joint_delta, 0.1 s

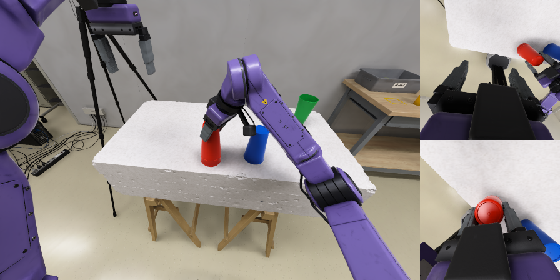R joints 81 6 134 88 16 138 141, 513 50 1176, 24 34 -91, 82 -57 0, 57. L joints 154 1 -2 43 123 144 121, 525 262 1357, 0 0 -100, 0 -100 0, 94. Torso joints 756. Camera 134 10 1479, 74 9 -67, 12 -99 0

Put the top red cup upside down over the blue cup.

R508498501494502503498498 L501500500501500499500500
